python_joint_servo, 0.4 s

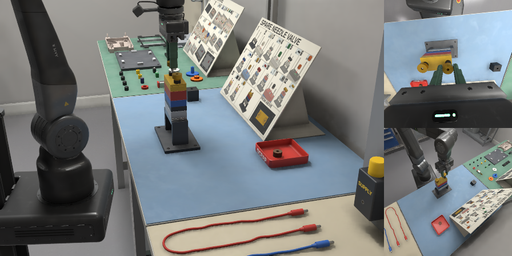R joints -35 2 91 0 87 24, 359 131 221, 0 0 -100, -20 98 0, 26. Torso joints 380. Base. Camera 363 -1150 598, 3 91 -41, 100 -4 -1
arm.servo_j([-0.614, 0.030, 1.589, -0.003, 1.524, 0.411])
arm.gripper.move(0.026)
torso.move(0.380)
base.move(0.000, 0.000, 0.000)

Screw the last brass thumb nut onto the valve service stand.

arm.servo_j([-0.615, 0.033, 1.602, -0.003, 1.509, 0.412])
arm.gripper.move(0.021)
